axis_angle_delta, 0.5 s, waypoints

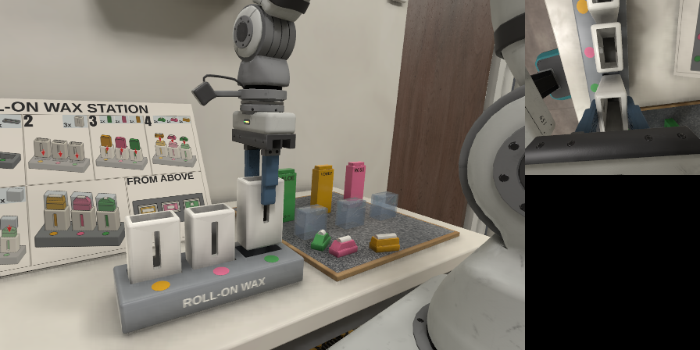R 392 14 135, 0 0 -100, 99 -16 0, 40. Camera 27 303 261, 76 -61 -21, -62 -78 3

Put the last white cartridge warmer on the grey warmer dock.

position: -0.1 0.1 -1.3; gripper: 3.0
